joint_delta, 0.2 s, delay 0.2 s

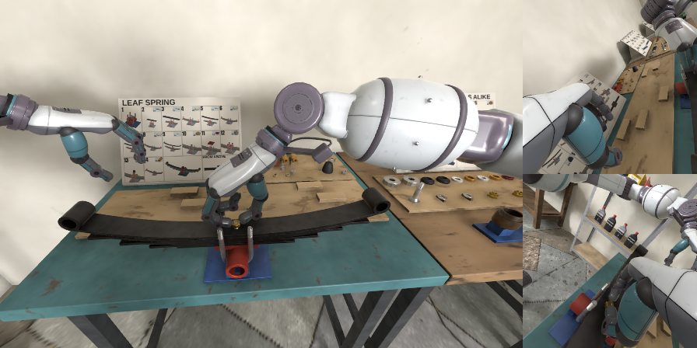R joints 131 43 -85 117 118 -60 -33, 575 28 99, -2 7 -100, -22 97 7, 3, tips 24 41 133, 27 74 135, 9 55 87. L joints -24 106 70 110 116 -45 -20, 719 298 169, 17 -20 -97, -63 73 -26, 57, tips 21 -19 153, 30 -97 155, 6 -96 155. Torso joints 278. Base. Head -4 31. Camera 268 -6 401, 85 -6 -52, -7 -100 0

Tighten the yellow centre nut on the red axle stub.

R544531452562372584741497t501508497i501493497m500500497 L499500499500500501499499t500500500i500500500m500500500 T501 B500500500
